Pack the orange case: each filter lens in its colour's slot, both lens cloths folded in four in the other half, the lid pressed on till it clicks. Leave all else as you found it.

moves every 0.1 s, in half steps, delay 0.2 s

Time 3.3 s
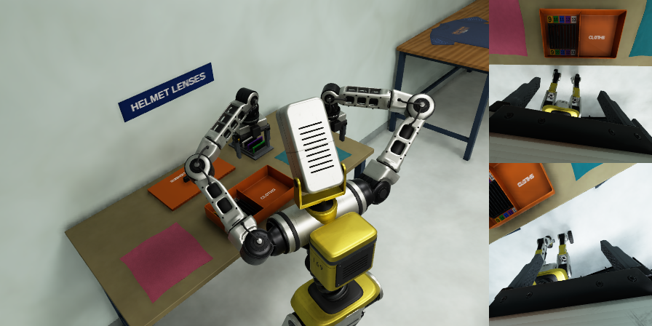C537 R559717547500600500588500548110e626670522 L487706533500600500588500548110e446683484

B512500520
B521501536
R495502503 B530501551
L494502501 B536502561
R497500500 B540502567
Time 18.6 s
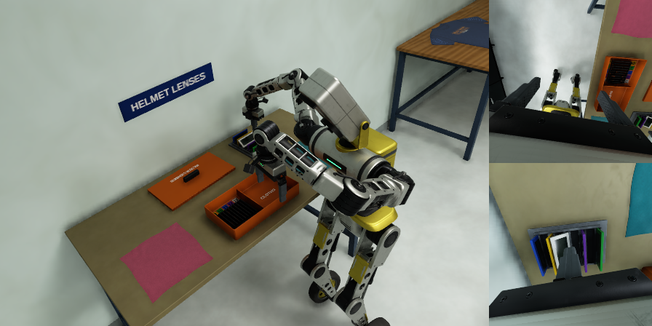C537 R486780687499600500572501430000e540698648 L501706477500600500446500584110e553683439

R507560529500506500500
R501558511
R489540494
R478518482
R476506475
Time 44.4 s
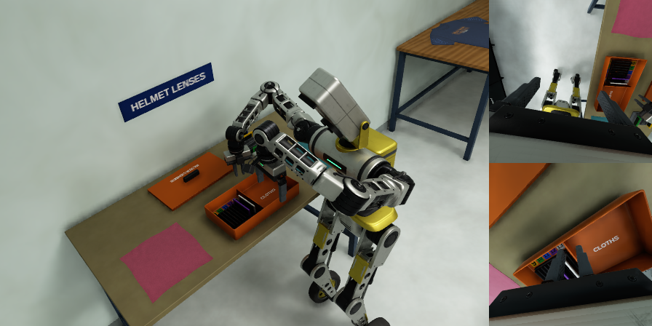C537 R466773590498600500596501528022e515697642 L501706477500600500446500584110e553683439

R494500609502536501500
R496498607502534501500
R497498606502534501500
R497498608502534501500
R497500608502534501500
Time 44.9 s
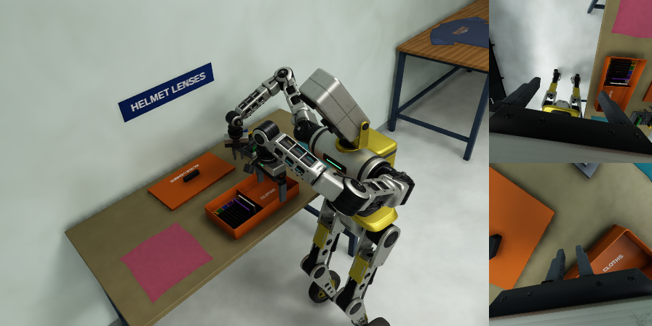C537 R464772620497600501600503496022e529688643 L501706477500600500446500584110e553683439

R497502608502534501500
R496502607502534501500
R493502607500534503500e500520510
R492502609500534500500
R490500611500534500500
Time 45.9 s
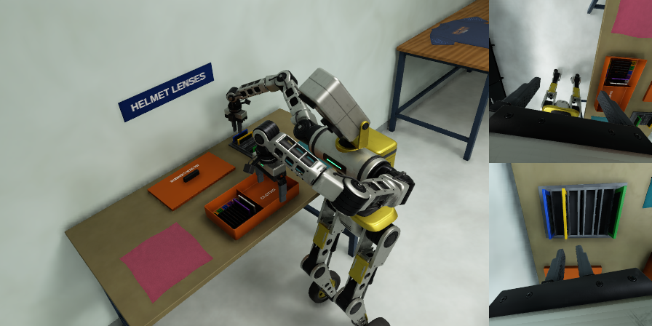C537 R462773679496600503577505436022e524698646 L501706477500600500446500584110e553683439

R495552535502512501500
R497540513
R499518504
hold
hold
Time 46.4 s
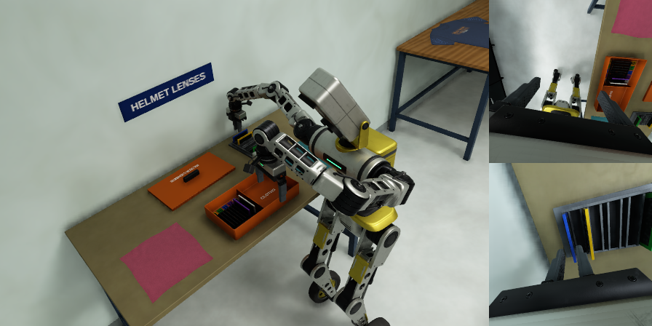C537 R461783692496600504568505427022e516707645 L501706477500600500446500584110e553683439

hold
R506518502
R510536503500502500500
R507544501
R503542500
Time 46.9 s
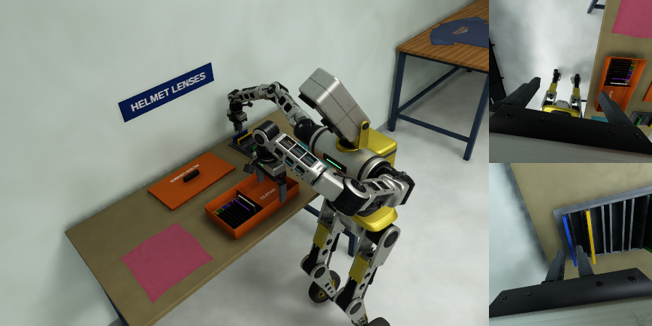C537 R462787692496600504567506426022e516708645 L501706477500600500446500584110e553683439

R501526498
R500508500
hold
hold
R500500500500500500478
hold
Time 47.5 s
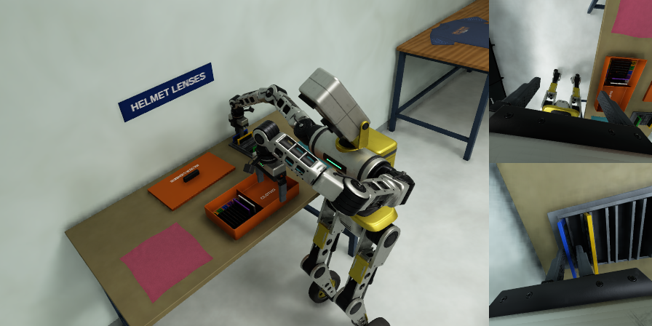C537 R463793692496600504567506426022e515711645 L501706477500600500446500584110e553683439

hold
R500500500
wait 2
R500496500
R500470500
R501442498
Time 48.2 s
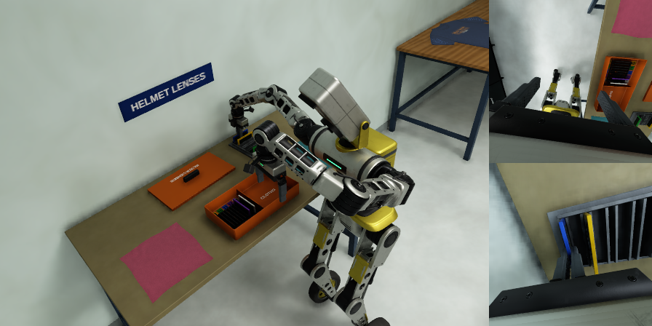C537 R463792692496600504567506426005e515710645 L501706477500600500446500584110e553683439

R504422498
R503416493498498499500
R501422470498490499500e533458501
R501436442501482498500e546452501
R502462414503474500500
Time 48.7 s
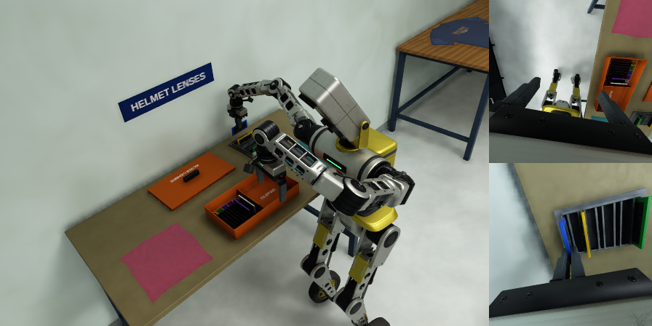C537 R463773689496600504569505428005e521701646 L501706477500600500446500584110e553683439

R502486396501468498500
R498498388501466498500
R495500388501466498500
R497500387501466498500
R498500385501466498500
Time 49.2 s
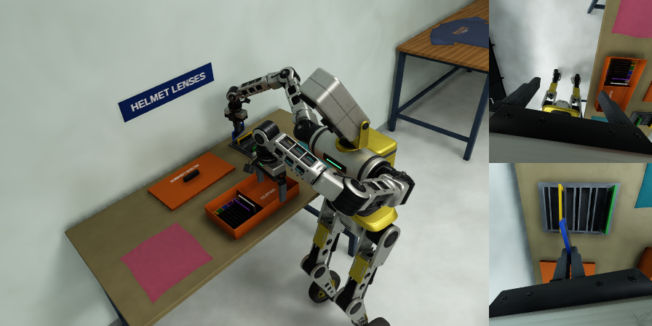C537 R463768662496600506587506451005e531689644 L501706477500600500446500584110e553683439

R498500388501466498500
R500498389500466497500
R500498389500466497500
R500500389501466498500e478508498
R500500389501466498500
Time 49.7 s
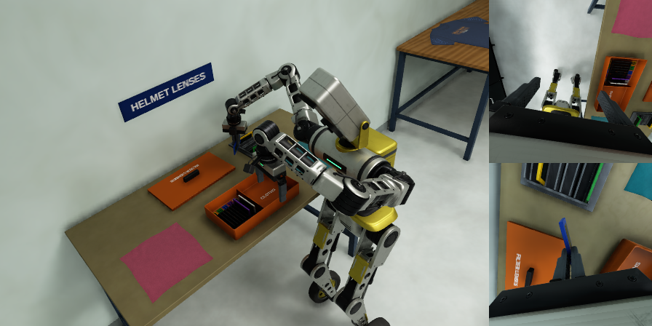C537 R462768631496600506598505481005e529685642 L501706477500600500446500584110e553683439

R498498388501464498500
R498500388501464498500
R498502388501466498500
R497502389501466498500
R497502389503466497500
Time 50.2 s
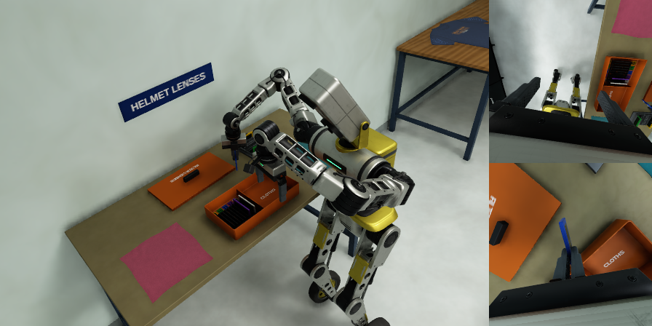C537 R462768601495600507599504514005e517691641 L501706477500600500446500584110e553683439

R498502398501470498500
R499502412501472498500
R498500416500474500500e426660455
R497502408501474498500e422646424
R498500398503470500500e423600404
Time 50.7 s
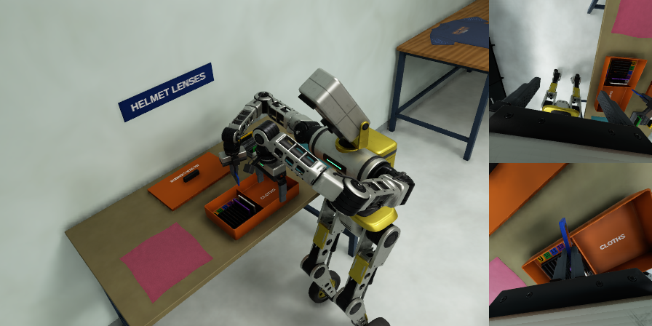C537 R461768575495600507591502541005e496723635 L501706477500600500446500584110e553683439

R499504393503466500500e431556401
R499516399503468500500e444524413
R502542424502478501500e467508445
R504566454500486500500e488502477
R502570481e501506498
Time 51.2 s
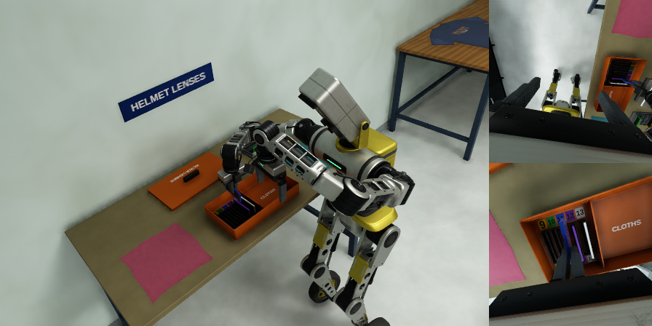C537 R460772549493599509577500564005e480738612 L501706477500600500446500584110e553683439

R499560494
R500534500
R502510501
hold
hold
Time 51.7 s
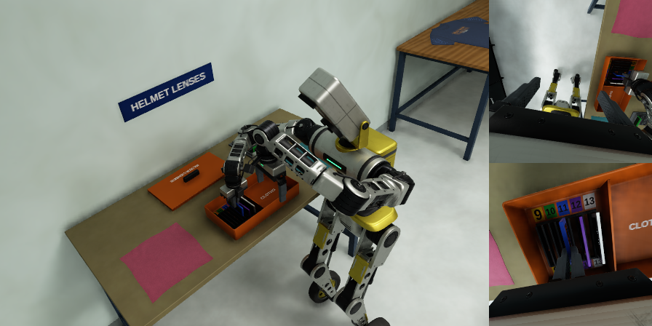C537 R461785547493599508575500566005e480740612 L501706477500600500446500584110e553683439

hold
R500502500
R501504498
R503508497
R503510497
R501512498
R500512500
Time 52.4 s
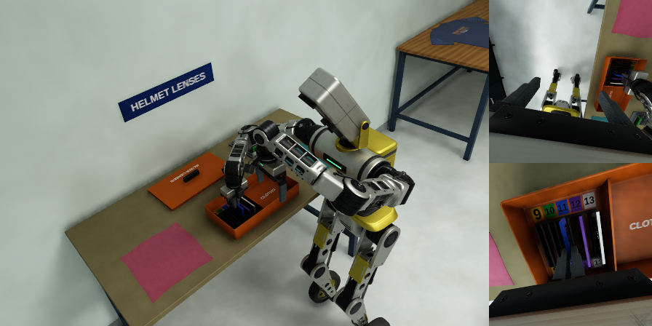C537 R461786546493599508575500566005e480740612 L501706477500600500446500584110e553683439

R500512500
R502510501
R502510501
R500512500
R500512500
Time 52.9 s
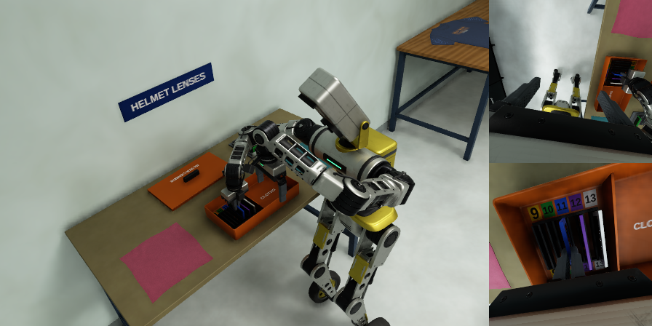C537 R461789546493599508575500566005e481741612 L501706477500600500446500584110e553683439

R503508497
R504506495
R503506497497500495500
R500508500493500492500
R499510502491500492500
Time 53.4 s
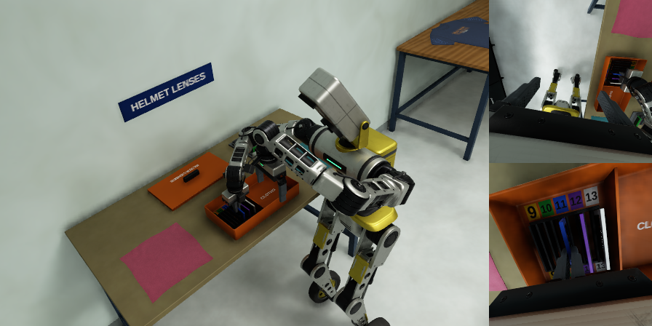C537 R461791546493599508575500566005e481742612 L501706477500600500446500584110e553683439

R499510502491500492500
R497508503492500494500
hold
R499500502498500499500
hold
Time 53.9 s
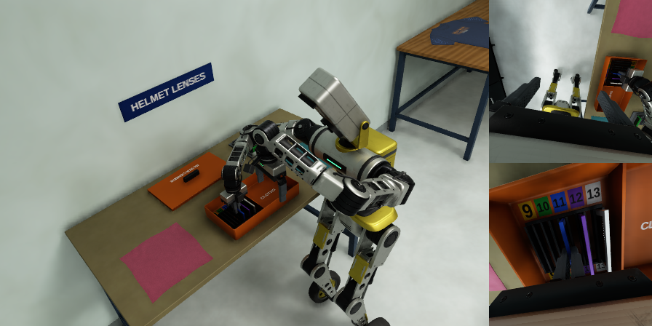C537 R461794546500600500575500566005e483741615 L501706477500600500446500584110e553683439

hold
R500500500500500500517
hold
hold
hold
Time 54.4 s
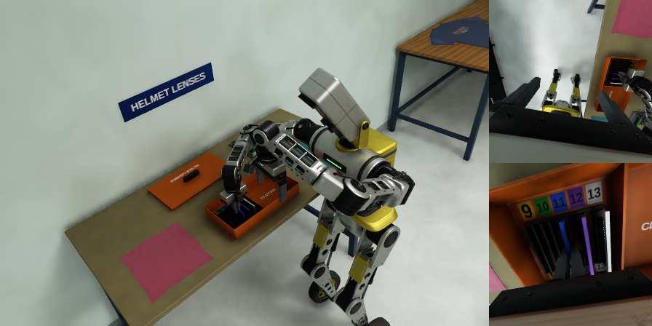C537 R461794546500600500575500566022e483741615 L501706477500600500446500584110e553683439

hold
R500480500
R501454498
R503432505500502500500
R507420516500506500500
R510428542500516500500
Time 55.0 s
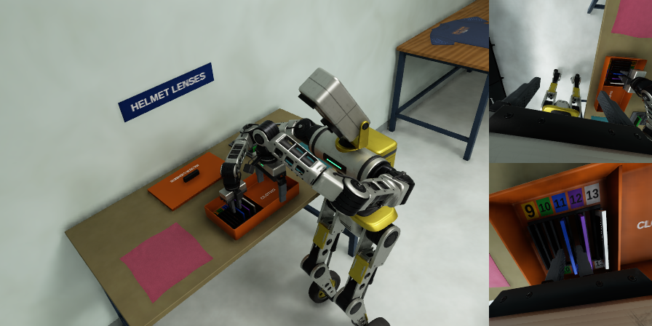C537 R461787546500600500575500566022e482739615 L501706477500600500446500584110e553683439

R516446569500526500500
R521468592501534498500
R525486603501538498500
R524498607500542500500
R524500607500542500500
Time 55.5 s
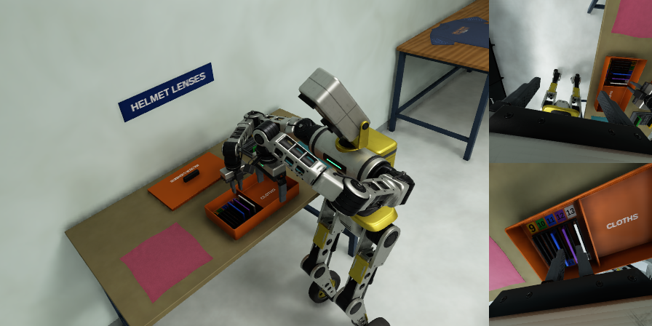C537 R465773563500600500588500548022e493724632 L501706477500600500446500584110e553683439

R527498607500540500500e603400547
R528498605500540500500e606412534
R527498607500542500500e605428523
R524502610501542498500e596438511
R523502609501542498500e587452504
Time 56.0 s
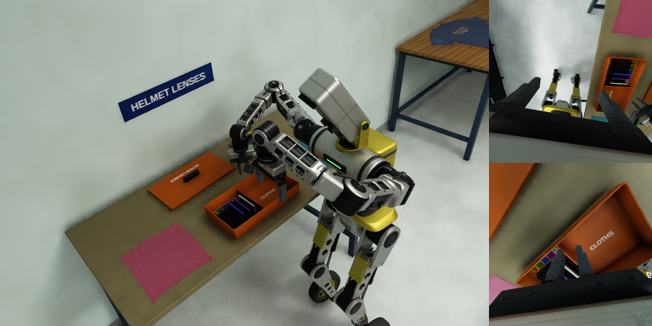C537 R473773592500600500599501511022e522698645 L501706477500600500446500584110e553683439

R522502606500540500500
R525500605500540500500
R528498608501540498500
R528496608503540500500
R527498607502542501500
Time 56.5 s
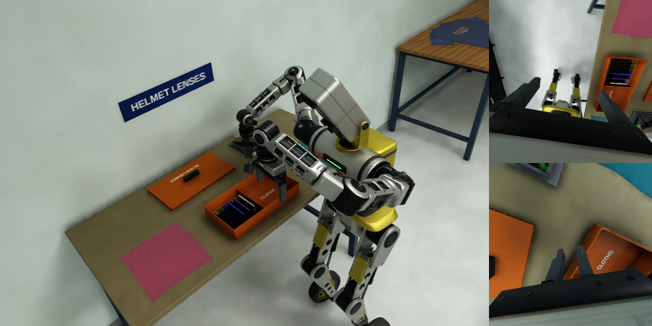C537 R480773621500600499596500473022e543688644 L501706477500600500446500584110e553683439

R527498607500542500500
R528500605500540500500e531506500
R525510600501538498500e520512504
R524524591501536498500
R517540565501526498500
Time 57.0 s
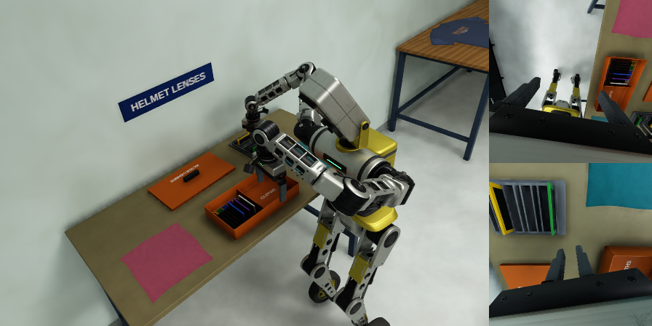C537 R487773649500600499579500438022e553688644 L501706477500600500446500584110e553683439

R508554535502512501500
R503544513502504501500
hold
R500502500
hold
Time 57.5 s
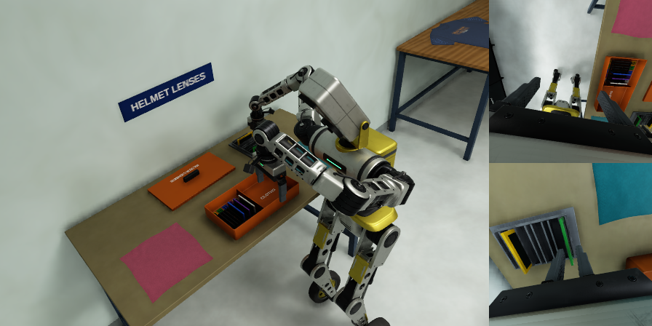C537 R491783662500600500568500426022e551692645 L501706477500600500446500584110e553683439

hold
R494520501
R492538501500502500500
R493544502
R497540503
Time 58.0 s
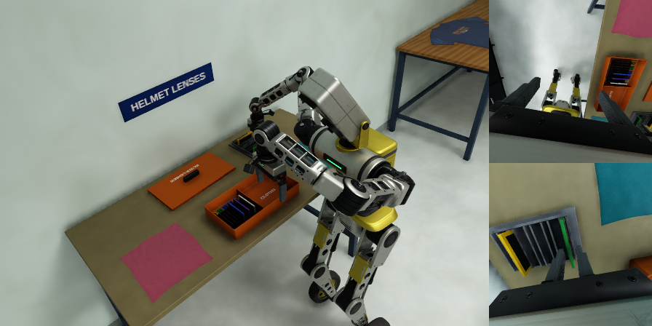C537 R490787662500600500567500426022e549694646 L501706477500600500446500584110e553683439

R500524500
R500508500
hold
hold
R500500500500500500478
hold
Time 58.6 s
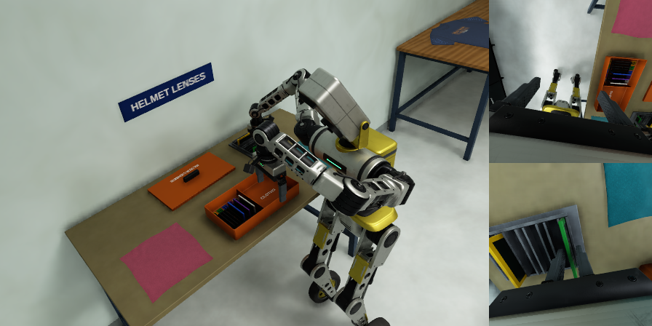C537 R489793662500600500567500426022e547696647 L501706477500600500446500584110e553683439

hold
hold
hold
hold
R500496500
R498472499
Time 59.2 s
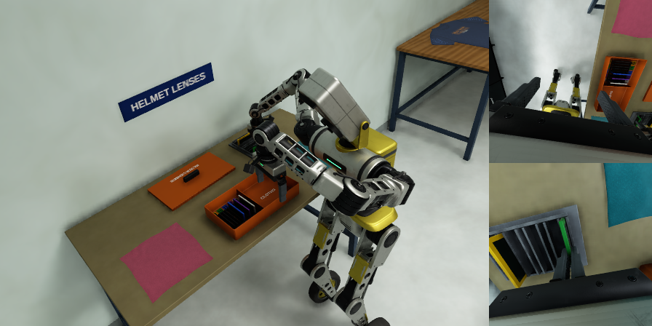C537 R489793662500600500567500426005e547696647 L501706477500600500446500584110e553683439

R498446499e521484494
R499426502e526480490
R497420497500498500500
R492424478500490500500
R487434453501482498500
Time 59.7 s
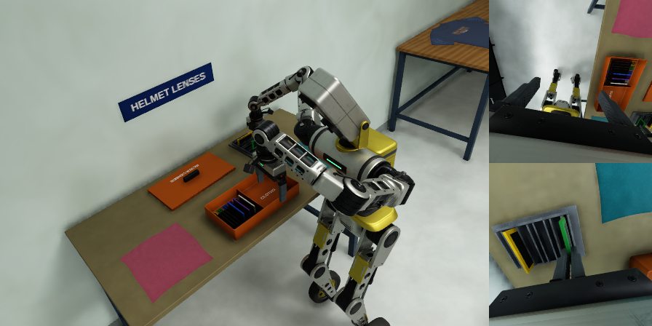C537 R489778662500600500567500426005e551691645 L501706477500600500446500584110e553683439

R481458428501474498500
R477484407503466500500
R474498399503462500500
R469500398502462501500e468504505
R469500398500462500500
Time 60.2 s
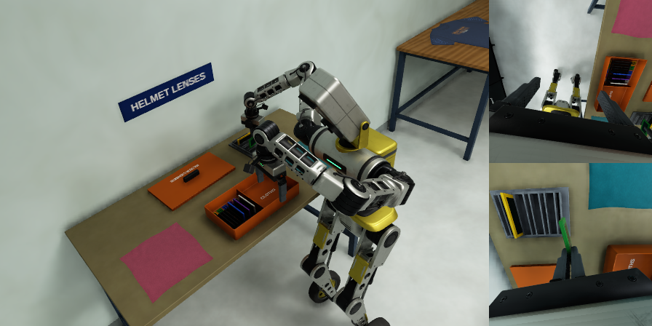C537 R483768642500600503584502446005e550685642 L501706477500600500446500584110e553683439

R471500396501462498500
R472502398503462500500
R472502398502462501500
R472500398502462501500
R471500396503462500500
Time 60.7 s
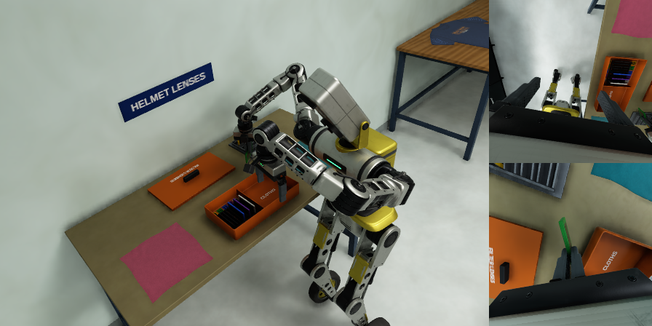C537 R475769614499600505598502480005e535688644 L501706477500600500446500584110e553683439

R469500395503462500500
R468502397501462498500e398576489
R469502395501462498500e393600480
R469500392502462501500
R470500394502462501500
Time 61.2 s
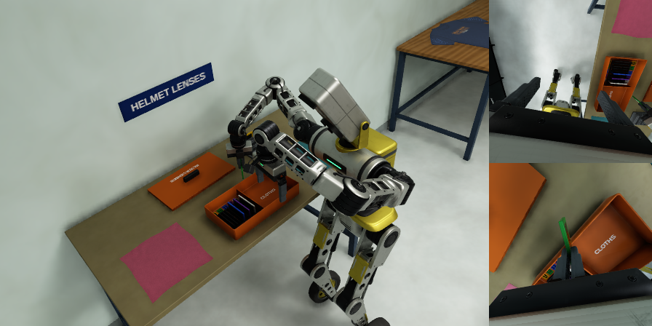C537 R467769586498600506599501516005e509705641 L501706477500600500446500584110e553683439

R472500395503462500500
R472498395503460500500e413606398
R473500393503460500500e425552398
R475506397502462501500e441516411
R479520408502466501500e455500422
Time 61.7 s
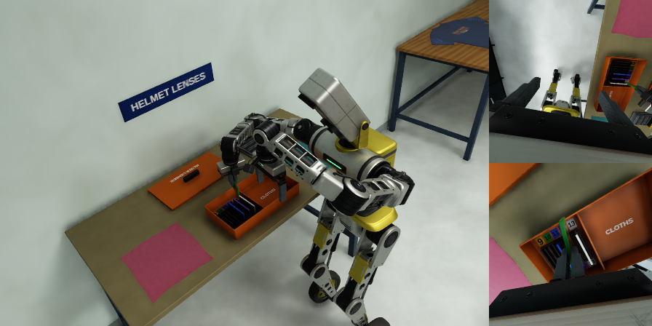C537 R459768557495600508587500550005e483735619 L501706477500600500446500584110e553683439

R484544433502476501500e473498450
R489564460500486500500
R493568484
R498562499500498500500
R500536503
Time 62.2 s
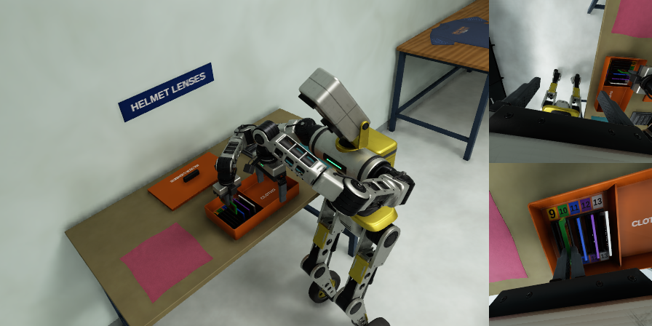C537 R454780542494599508575500566005e477737606 L501706477500600500446500584110e553683439

R502512501
hold
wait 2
R501500498
R502502494
R505504491497500500500
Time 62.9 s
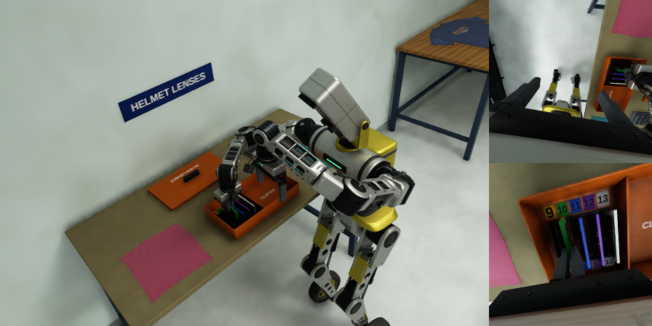C537 R455785542493599508575500566005e477738607 L501706477500600500446500584110e553683439

R503508493
R503510497500500500500
R500510500
R500510500
R502512501
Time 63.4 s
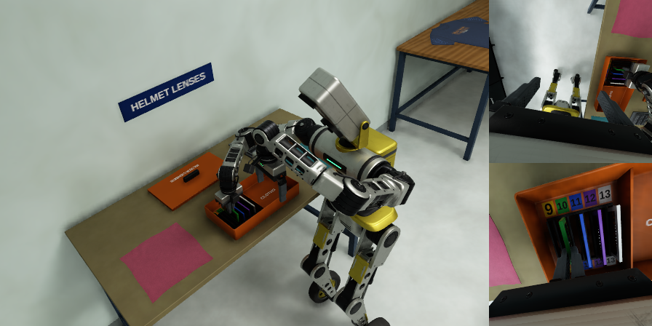C537 R455787541493599507575500566005e477740606 L501706477500600500446500584110e553683439

R502512501
R500512500
R500512500
R501510498
R504504495
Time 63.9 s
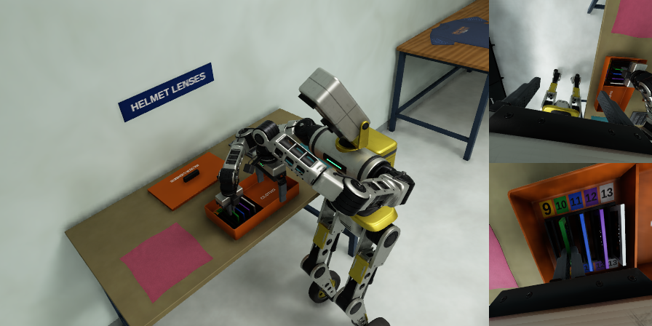C537 R455791541493599507575500566005e478741606 L501706477500600500446500584110e553683439

R504504495497500497500
R501506498494500495500
R500508500491500492500
R499508502491500492500
R497510503492500494500
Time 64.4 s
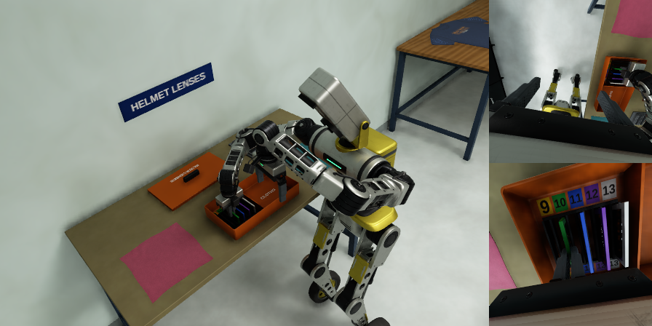C537 R456792541496600504575500566005e478741607 L501706477500600500446500584110e553683439

R497508503494500495500
hold
hold
hold
hold
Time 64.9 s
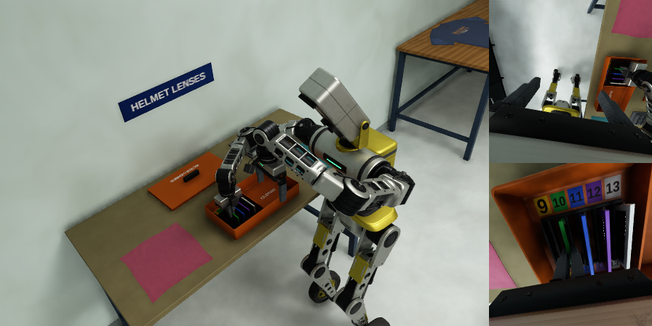C537 R455794541500600499575501566005e479741609 L501706477500600500446500584110e553683439

R500502500500500500517
hold
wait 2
R500496500
R500474500
R499448502
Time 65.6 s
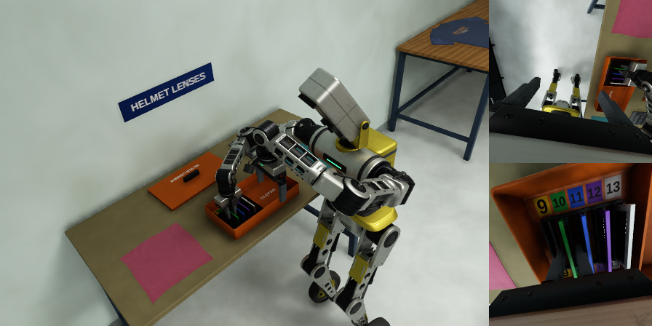C537 R455794541500600499575501566022e479741609 L501706477500600500446500584110e553683439

R500426510501502498500
R501420521501506498500
R502432548500514500500
R502454577500524500500
R505476599500530500500
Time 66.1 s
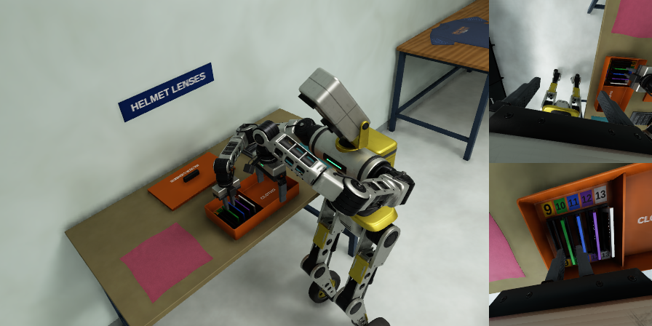C537 R455778544500600499577500564022e480734613 L501706477500600500446500584110e553683439

R508490607501532498500
R510496608501534498500
R512500610500534500500
R513500608500534500500
R514498607500534500500
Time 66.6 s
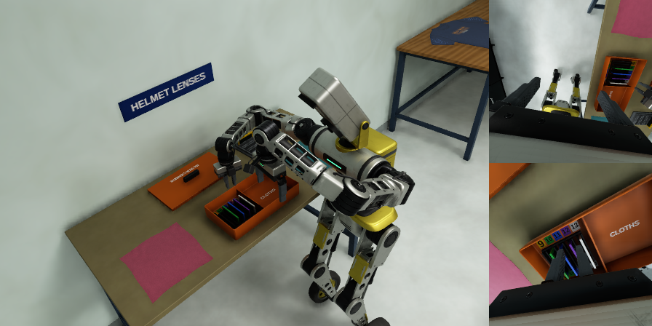C537 R457773572500600500592500538022e497720635 L501706477500600500446500584110e553683439

R513500608500534500500e582438538
R512500613500534500500
R508500614500534500500
R508500614501534498500
R507500612501534498500
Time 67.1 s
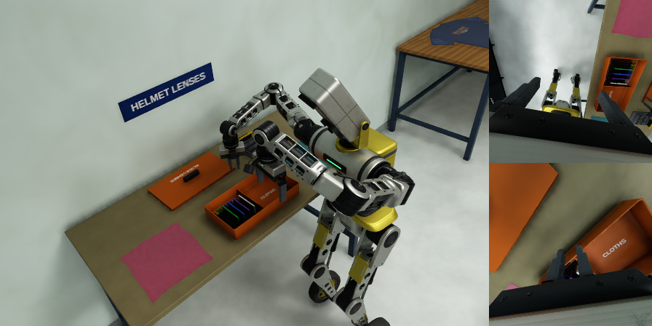C537 R461773601499600499600501507022e519703645 L501706477500600500446500584110e553683439

R507500612500534500500
R510500611500534500500
R513500608501534498500e535492505
R511498607501534498500e527498504
R512498610502534501500e523500503
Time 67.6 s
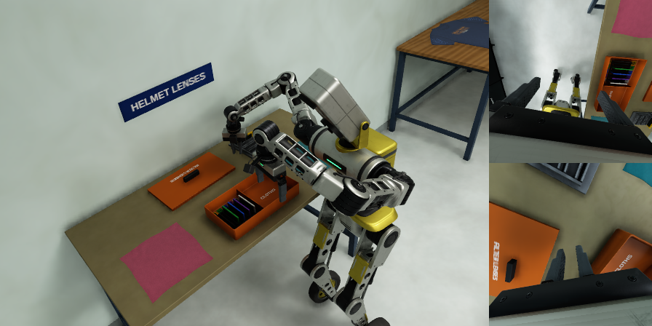C537 R464773632500600499597500475022e532696647 L501706477500600500446500584110e553683439

R510498611502534501500
R509496610500534500500
R507498609501534498500
R507502609503534500500
R505514602502532501500
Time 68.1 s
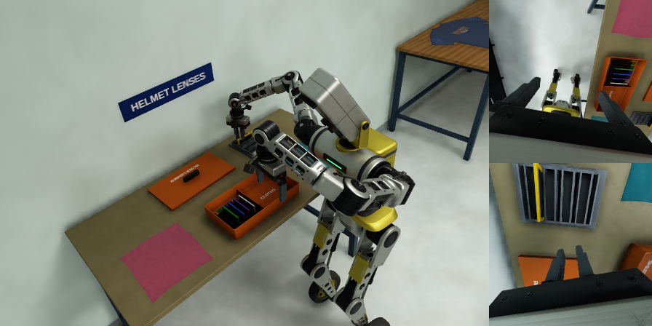C537 R467772662500600499584500445022e534698647 L501706477500600500446500584110e553683439

R505526592500528500500
R504544562501518498500
R502556530503510500500
R498540509
R499514502
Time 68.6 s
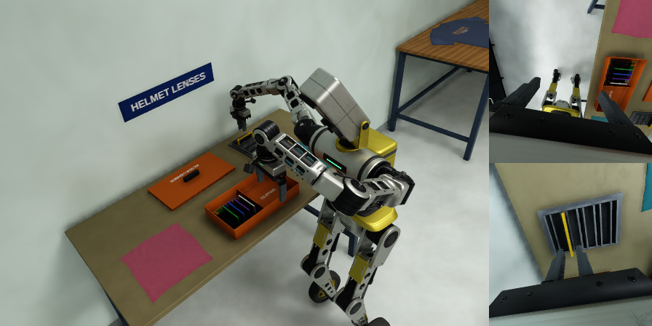C537 R468779684500600499568499427022e527705648 L501706477500600500446500584110e553683439

hold
hold
R500500500
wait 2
R507516503
R515534507
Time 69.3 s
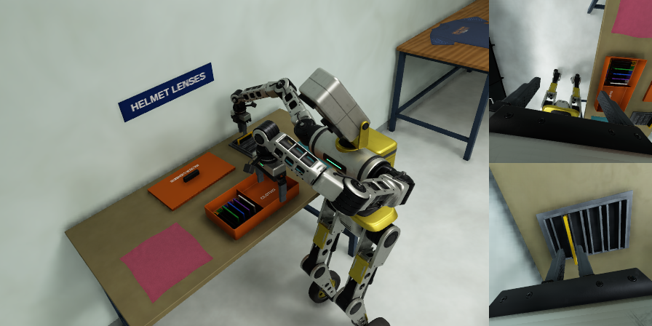C537 R468783685500600500568500426022e526705648 L501706477500600500446500584110e553683439

R511544506
R503542503e493522502
R500526500
R500510500
hold
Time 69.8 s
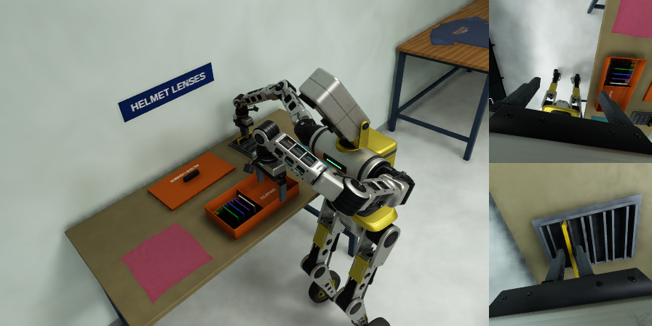C537 R470792686500600500568500426022e525709648 L501706477500600500446500584110e553683439

hold
R500500500500500500478
hold
hold
hold
